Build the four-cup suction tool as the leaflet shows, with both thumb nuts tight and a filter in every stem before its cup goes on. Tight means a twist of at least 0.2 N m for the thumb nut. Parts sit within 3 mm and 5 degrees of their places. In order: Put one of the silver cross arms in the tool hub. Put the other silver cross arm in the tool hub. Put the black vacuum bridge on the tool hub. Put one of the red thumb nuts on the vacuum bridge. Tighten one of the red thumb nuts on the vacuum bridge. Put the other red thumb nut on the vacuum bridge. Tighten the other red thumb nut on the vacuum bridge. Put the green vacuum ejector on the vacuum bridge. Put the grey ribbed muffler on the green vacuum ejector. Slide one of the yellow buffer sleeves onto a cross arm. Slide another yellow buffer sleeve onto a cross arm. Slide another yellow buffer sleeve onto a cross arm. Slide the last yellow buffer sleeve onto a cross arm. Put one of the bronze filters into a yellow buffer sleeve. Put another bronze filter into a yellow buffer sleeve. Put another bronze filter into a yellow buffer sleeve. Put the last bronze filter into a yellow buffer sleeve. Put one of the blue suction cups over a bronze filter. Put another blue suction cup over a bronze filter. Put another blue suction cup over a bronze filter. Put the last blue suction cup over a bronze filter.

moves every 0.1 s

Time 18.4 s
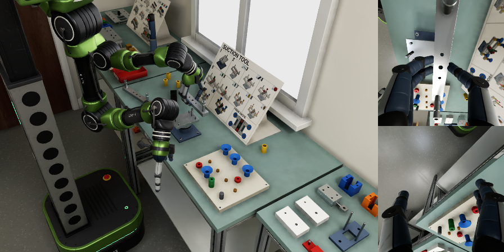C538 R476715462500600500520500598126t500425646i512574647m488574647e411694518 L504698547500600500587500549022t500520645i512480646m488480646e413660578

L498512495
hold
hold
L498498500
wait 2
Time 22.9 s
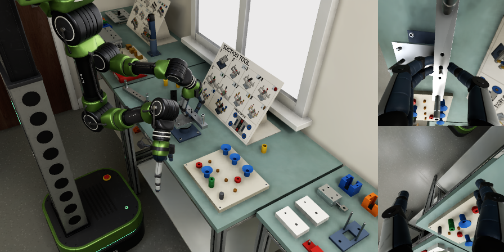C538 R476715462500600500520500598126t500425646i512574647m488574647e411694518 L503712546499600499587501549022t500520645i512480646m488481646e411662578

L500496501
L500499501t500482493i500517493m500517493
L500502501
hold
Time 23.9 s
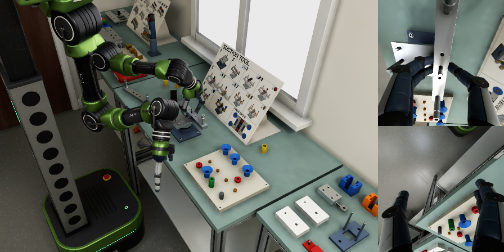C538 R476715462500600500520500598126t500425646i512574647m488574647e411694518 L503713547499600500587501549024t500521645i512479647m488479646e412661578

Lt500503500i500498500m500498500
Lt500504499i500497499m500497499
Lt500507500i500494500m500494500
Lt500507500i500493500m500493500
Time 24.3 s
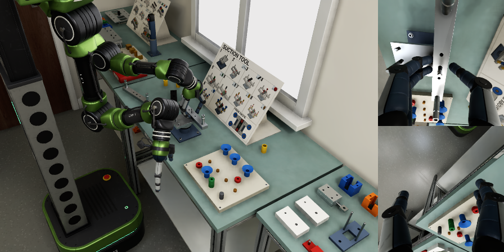C538 R476715462500600500520500598126t500425646i512574647m488574647e411694518 L503713547499600500587501549034t500526645i512475646m488475646e412661578

Li500495500
Lm500497500
Li500499500
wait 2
L499485500t500502500i500498500m500498500
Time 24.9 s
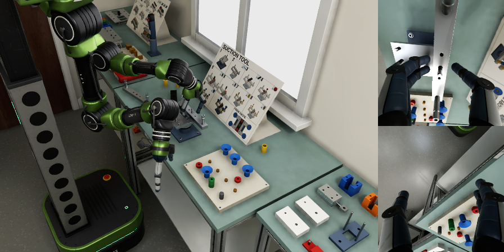C538 R476715462500600500520500598126t500425646i512574647m488574647e411694518 L503713547499600500587501549041t500530645i512471646m488471646e412661578

L499470500
L497451503500499499500
L491443510500498500500
L479449526500497500500
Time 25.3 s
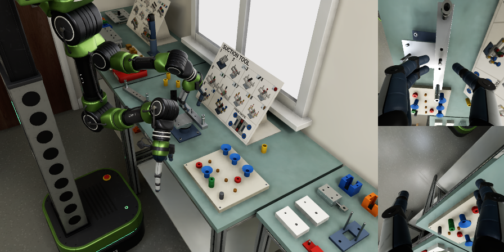C538 R476715462500600500520500598126t500425646i512574647m488574647e411694518 L503701547499600500587501550045t500531645i512470646m488469646e412661578

L466465541500496500500
L455487552501496500500
L449504557501495500500
L447514558501495501500
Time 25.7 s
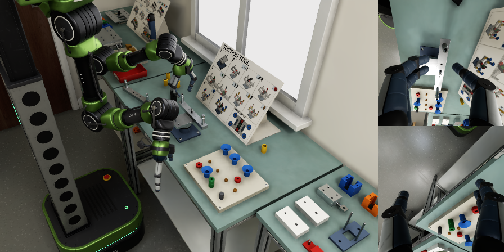C538 R476715462500600500520500598126t500425646i512574647m488574647e411694518 L492693562500600500584500553045t500531645i512469646m488469646e405671585

L448518558500494501500
L450517557500494501500
L451517557500494500500
L452517557501494500500
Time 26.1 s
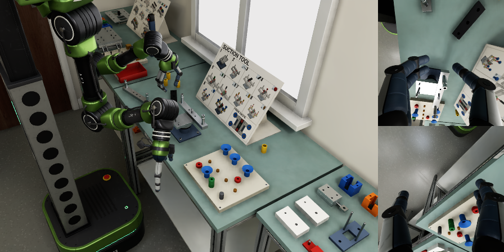C538 R476715462500600500520500598126t500425646i512574647m488574647e411694518 L477699580500600500581500559045t500531645i512469646m488469646e391683596

L452519558501494500500
L451519557501494500500
L450519555500495500500
L450519553500495500500
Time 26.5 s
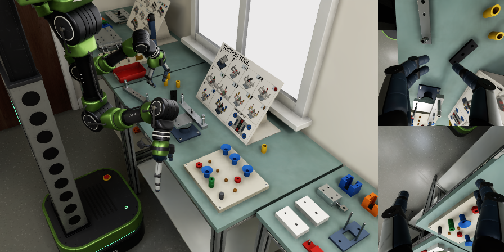C538 R476715462500600500520500598126t500425646i512574647m488574647e411694518 L462705598500600500577500564045t500531645i512469646m488469646e375690605

L452520550500496500500
L461522540501496501500
L473522529
L485517516
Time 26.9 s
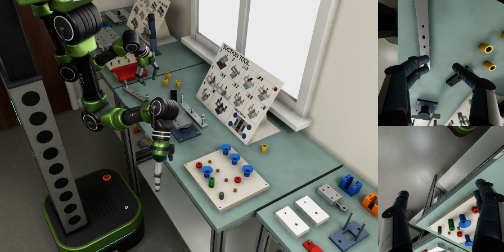C538 R476715462501600500520500598126t500425646i512574647m488574647e411694518 L450711613500600500574500567045t500531645i512469646m488469646e360694609

hold
hold
hold
hold
hold
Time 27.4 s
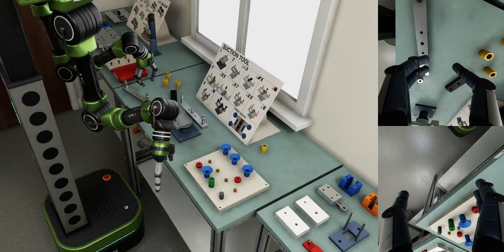C538 R476715462500600500520500598126t500425646i512574647m488574647e411694518 L448714614500600501574500567045t500531645i512469646m488469646e357694610

hold
hold
L499500500
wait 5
L491499498
L482499496499499499500
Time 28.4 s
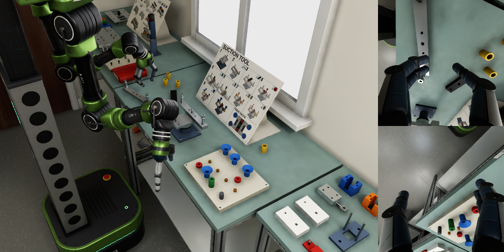C538 R476715462500600500520500598126t500425646i512574647m488574647e411694518 L447714614500600501574500567045t500531645i512469646m488469646e357694610

L471500493499498499500
L465501491
L467501491499498500500
L473500492500498500500
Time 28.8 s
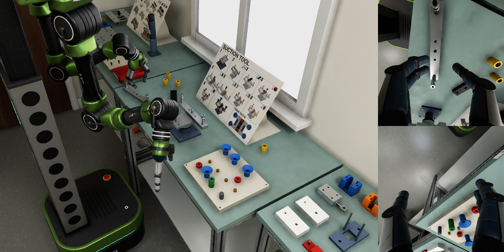C538 R476715462500600500520500598126t500425646i512574647m488574647e411694518 L438714612501600500573500569045t500531645i512469646m488469646e348694611

L483500495
hold
hold
hold
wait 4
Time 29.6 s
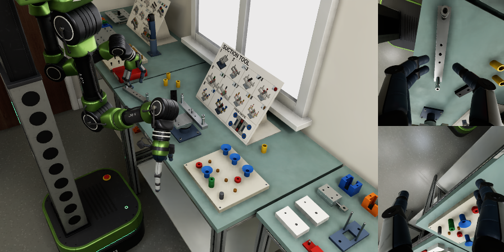C538 R476715462500600500520500598126t500425646i512574647m488574647e411694518 L435714611500600500572500570045t500531645i512469646m488469646e344694611

L499509500
L499519499
L499531499
L498537499
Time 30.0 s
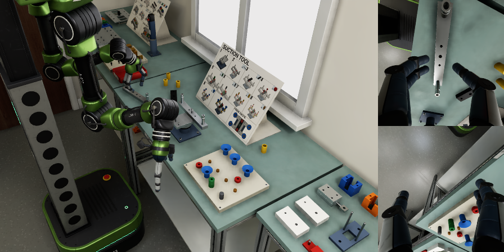C538 R476715462500600500520500598126t500425646i512574647m488574647e411694518 L435721611500600500572500570045t500531645i512469646m488469646e343694612

L498537500
L498532500
L498521500499500500500
hold
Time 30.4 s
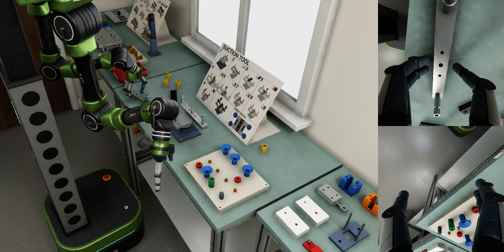C538 R476715462500600500520500598126t500425646i512574647m488574647e411694518 L434730610500600500572500570045t500531645i512469646m488469646e339694612

hold
L499500500500500500500
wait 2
L499501500
L499503500
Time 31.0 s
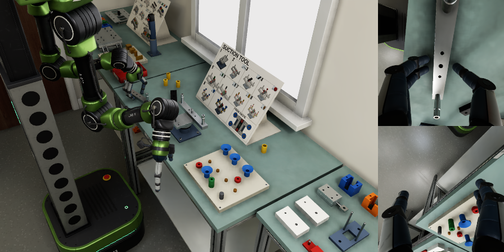C538 R476715462500600500520500598126t500425646i512574647m488574647e411694518 L435731610500600499572501570045t500531645i512469646m488469646e339694612

hold
hold
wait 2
Lt500496500i500504500m500504500
L499500501
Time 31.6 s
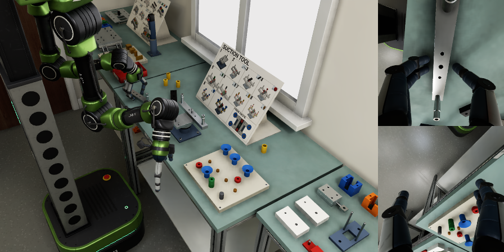C538 R476715462500600500520500598126t500425646i512574647m488574647e411694518 L434732610500600500572500570042t500530645i512471646m488471646e339694612

Lt500496500i500504500m500504500
Lt500496500i500504500m500504500
Lt500496500i500504500m500504500
Lt500496500i500504500m500504500
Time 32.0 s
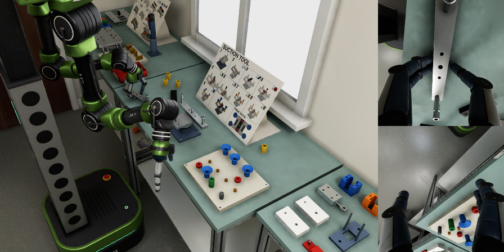C538 R476715462500600500520500598126t500425646i512574647m488574647e411694518 L435732611500600500572500570033t500526645i512476646m488475646e339694612

Lt500496500i500504500m500504500
Lt500496500i500504500m500504500
Lt500496500i500504500m500504500
Lt500496500i500499500m500501500
Lt500499500m500499500
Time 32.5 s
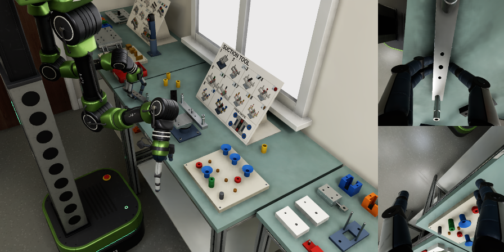C538 R476715462500600500520500598126t500425646i512574647m488574647e411694518 L434731611500600500572500570026t500522645i512478646m488478646e339694612

Lt500494498i500506499m500505499
Lt500486494i500512496m500512496
Lt500480491i500517494m500517494
Lt500481492
hold
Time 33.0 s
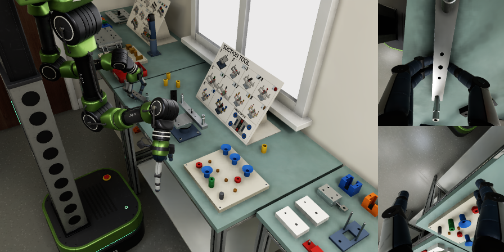C538 R476715462500600500520500598126t500425646i512574647m488574647e411694518 L434732611500600499572501570022t500519644i512480646m488480646e339694612

hold
L500485499
L501470497
L506451490500501499500
L511441481500503500500
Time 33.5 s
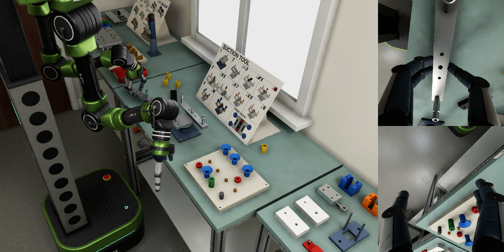C538 R476715462500600500520500598126t500425646i512574647m488574647e411694518 L435725610500600499572500569022t500519644i512480646m488480646e341694612

L520444469500504500500
L528453457500505500500
L535466447500505500500
L540475440500506500500
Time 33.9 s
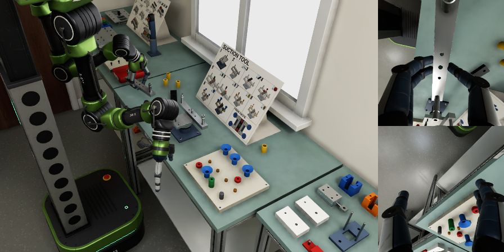C538 R476715462500600500520500598126t500425646i512574647m488574647e411694518 L443709598500600500575500566022t500519644i512480646m488480646e356694608

L543481438500506500500
L544483439500506500500
L544482439499506500500
L543481440499506500500
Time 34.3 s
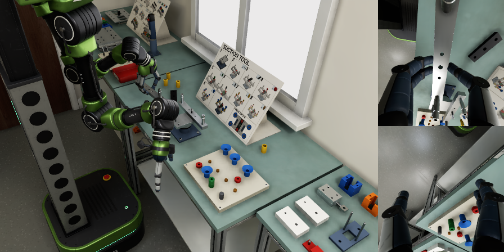C538 R476715462500600500520500598126t500425646i512574647m488574647e411694518 L457704578500600500579500561022t500519644i512480646m488480646e374690599

L542481440499507500500
L542482440499507499500
L542483440499506499500
L542484439499506499500
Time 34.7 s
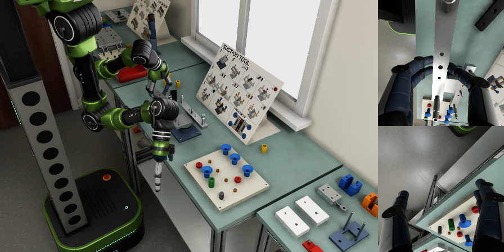C538 R476715462500600500520500598126t500425646i512574647m488574647e411694518 L470699559499600500584501555022t500519644i512480646m488480646e389682587

L543486439500505499500
L542491441500505499500
L533503455499504499500
L521515471499503499500
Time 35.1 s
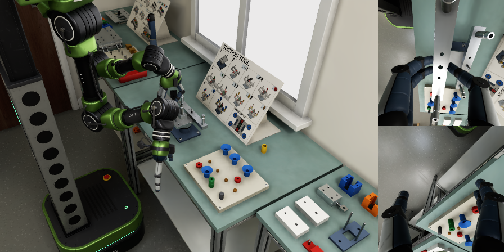C538 R476715462500600500520500598126t500425646i512574647m488574647e411694518 L483696540499600501586500550022t500519644i512480646m488480646e401670576

L510517487
hold
hold
hold
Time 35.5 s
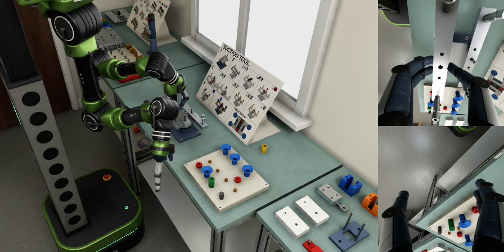C538 R476715462500600500520500598126t500425646i512574647m488574647e411694518 L486701536500600500587500549022t500519644i512480646m488480646e402668574

hold
hold
hold
hold
hold
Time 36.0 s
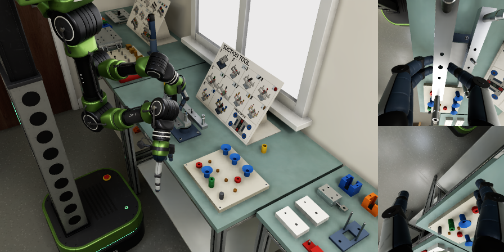C538 R476715462500600500520500598126t500425646i512574647m488574647e411694518 L486701536500600500587500549022t500519644i512480646m488480646e402669574

hold
Lt500483493i500516494m500516494
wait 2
L498500500500500501500
L498502501499500502500
L499504502499500503500
L499506502
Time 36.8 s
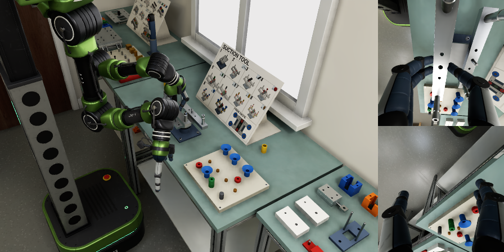C538 R476715462500600500520500598126t500425646i512574647m488574647e411694518 L486702536498600499587502549022t500519644i512480646m488480646e402668575

L498506501
L498507500
L497507500
L497507500
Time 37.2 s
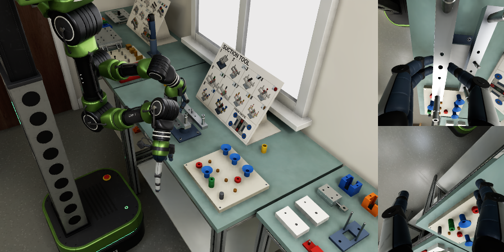C538 R476715462500600500520500598126t500425646i512574647m488574647e411694518 L486704536497600499587503549022t500519644i512480646m488480646e402669575

L498507500
L498507501
L498506501
L498506501
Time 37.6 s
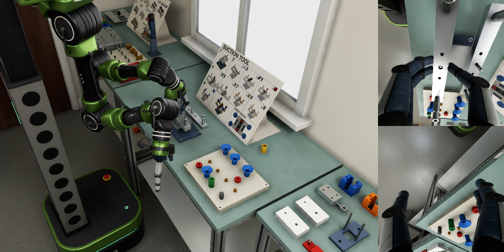C538 R476715462500600500520500598126t500425646i512574647m488574647e411694518 L486707536497600499587503549022t500519644i512480646m488480646e402669575

L498506501
L499506501
L499506502
L499506501
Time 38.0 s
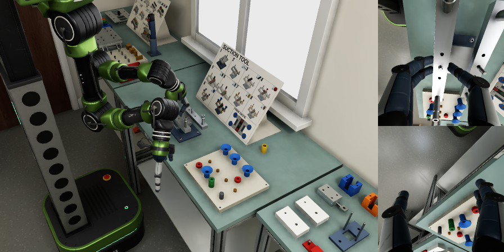C538 R476715462500600500520500598126t500425646i512574647m488574647e411694518 L486709536497600499587503549022t500519644i512480646m488480646e401669575

L499506501
L499506500
L499506500
L498506500
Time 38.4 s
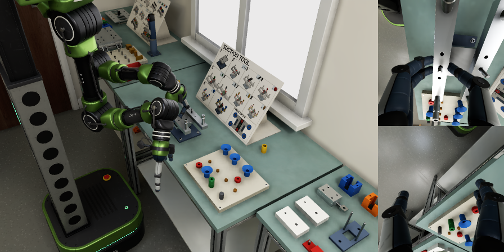C538 R476715462500600500520500598126t500425646i512574647m488574647e411694518 L486712536497600499587503549022t500519644i512480646m488480646e401670576

L498505501
L499503501
hold
hold
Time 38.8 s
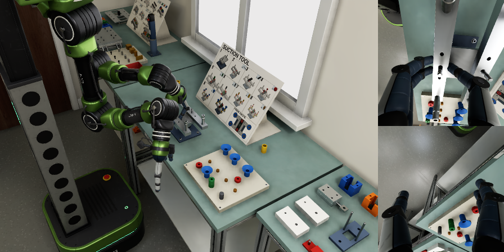C538 R476715462500600500520500598126t500425646i512574647m488574647e411694518 L486713536497600499587503549022t500519644i512480646m488480646e401670576

Lt500484494i500517494
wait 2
L498500501t500490497i500510497m500510497
Lt500498500i500502500m500502500
L498501500t500501500i500499500m500499500
Lt500502500i500498500m500498500
Lt500504500i500497500m500497500
Lt500507501i500494500m500494500
Lt500509501i500494500m500494500
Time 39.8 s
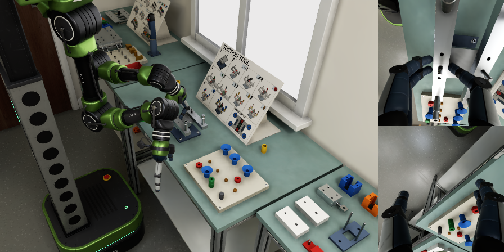C538 R476715462500600500520500598126t500425646i512574647m488574647e411694518 L486713537497600499587503549031t500523644i512475646m488475646e401670576

Lt500510502
Lt500511502
L499501501t500510502
hold
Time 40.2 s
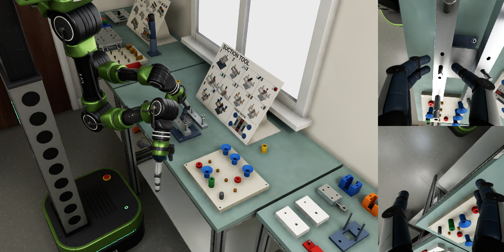C538 R476715462501600500520500598126t500425646i512574647m488574647e411694518 L486713536498600499587503549042t500530645i512471646m488471646e401670576

Lt500507501
hold
Lt500505501
Lt500504501
Lt500503501
hold
R499496500 L499499500t500502501
R499491500e501492500 L499494500e501491500
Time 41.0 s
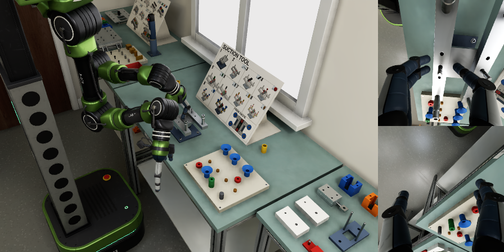C538 R476714462500600500520500598126t500425646i512574647m488574647e411694518 L486713537498600499587502549045t500533646i512471646m488471646e401670576

R499483500e501484500 L499486500t500501501e501483500
R499474500e501476500 L499476500t500499500e501475500
R498467500e502473499 L498467500t500497499e501471499
R498466501e503472499 L498465500t500496499e501470499
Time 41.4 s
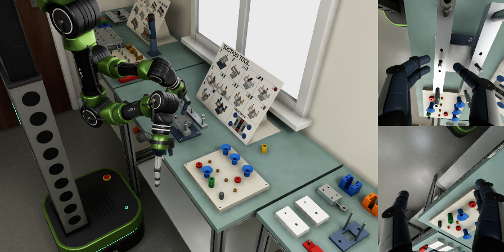C538 R476706462501600500520500598126t500425646i512574647m488574647e411688518 L486705537497600499587503549044t500532646i512471646m488471646e401664576

R499467500e502472499 L498467500e501470499
R499470500e501472499 L498470500e501470499
R499471500e501471499 L499471500e501470499
R499472501e500471500 L499471500e501470499
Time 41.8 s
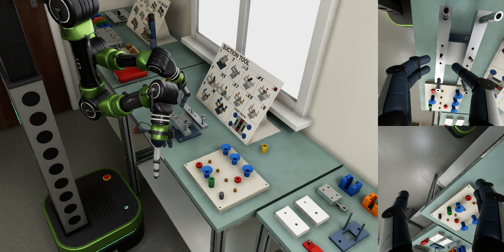C538 R476697462500600500520500598126t500425646i512574647m488574647e412679518 L486696536497600499587503549042t500530645i512471646m488471646e401655576

R498472501e500471500 L498471501e501470500
R498471501e500471500 L498471501e501470500
R498470500e501471500 L498471501e501470500
R499470500e501471499 L499471500e501470499
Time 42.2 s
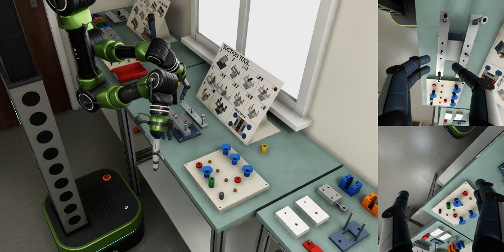C538 R476688462500600500520500598126t500425646i512574647m488574647e411670518 L486687537497600499587503549042t500530645i512471646m488471646e401646576

R499470500e501471499 L499470500e501470499
R499473500e500471500 L499472500e501471499
R499478500e498473501 L498478500e500472500
R498486500 L498486500
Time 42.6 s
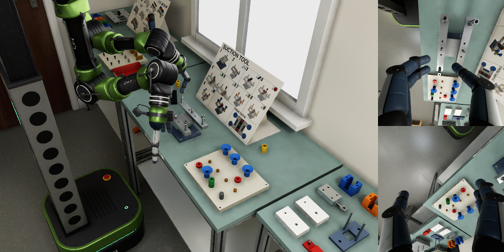C538 R476680462500600500520500598126t500425646i512574647m488574647e411661518 L486679536497600499587503549042t500530645i512471646m488471646e401636576

hold
hold
hold
Rt500502500i500498500m500498500 L491500510500498499500
R499499502t500511500i500489500m500489500 L481501521501496499500
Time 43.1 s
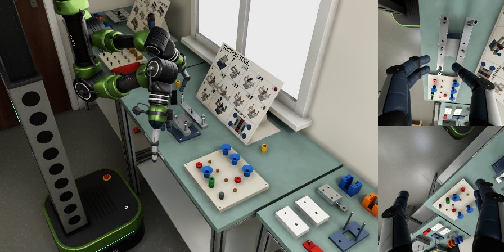C538 R476679462500600500520500598126t500425646i512573647m488573647e411659518 L486678537497600499587503549042t500530645i512471646m488471646e401635576

R501499512501497500500t500512500i500488500m500488500 L467502536501493498500
R504500525501493501500t500511499i500489499m500489499 L458502547501491497500
R509501546502486501500t500510499i500490499m500490499 L452503553501489496500
R511503565503481502500t500511500i500489500m500489500 L451504554502487496500
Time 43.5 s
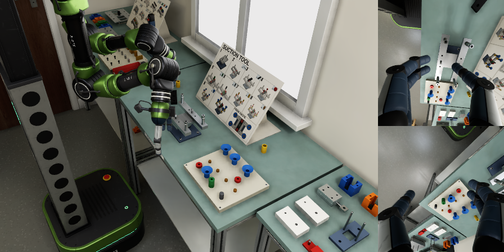C538 R478679468500600501514499599102t500440645i512559647m488559647e409659519 L475679550501600499582500557042t500530645i512471646m488471646e390645585

R508502579504476503500t500512500i500488500m500488500 L452505552502486496500
R503500586505474504500t500513500i500487500m500487500 L454506551502485496500
R495499589504472504500t500512500i500488500m500488500 L454508552502484496500
R489500590504470505500t500512500i500488500m500488500 L454509553502484496500
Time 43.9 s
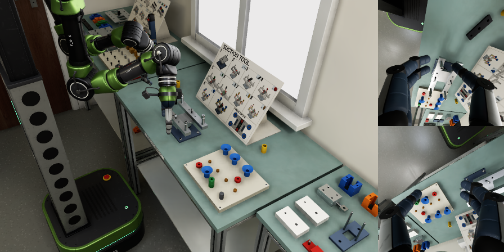C538 R481680493495600504487496599073t500454645i512544646m488544646e403658520 L461681567505600501572495569042t500530645i512471646m488471646e375653595

R483500588504469505500t500505500i500496500m500496500 L453509556502484495500
R478501584503467505500t500515498i500489499m500489499 L452507557501483495500
R474503582503465504500t500502500i500498500m500498500 L451506557501483494500
R469507581502463504500t500513498i500489499m500489499 L450506556501483494500
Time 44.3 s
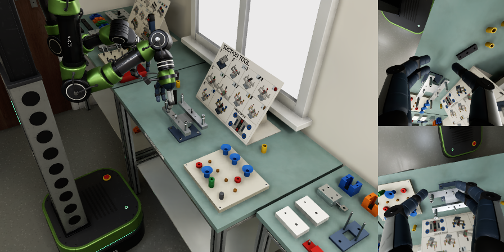C538 R476680521488599503454492588051t500467645i512535646m488535646e397658516 L447683585511599503558491581042t500530645i512471646m488471646e358658606

R466510580502461503500t500496501i500501501m500501501 L450507554501484494500
R464513579501459502500i500502500m500502500 L450508552501484494500
R468518579502459500500 L450508550500484494500
R474523580502460498500 L449506549500484494500
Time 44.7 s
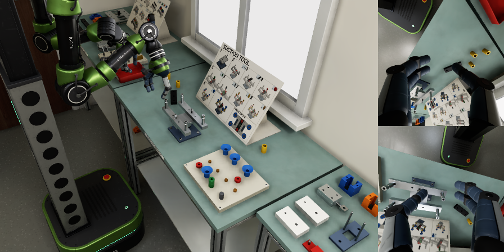C538 R466684546486599497421491560054t500464646i512535646m488535646e396657509 L432686602517598506542487590042t500530645i512471646m488471646e339658615

R485530581503463496500i500501500m500501500 L450505549500485495500
R495535581504467494500 L451503550500486495500
R506539579505472494500 L452504551500488495500
R514541576505477494500 L454504550500489496500
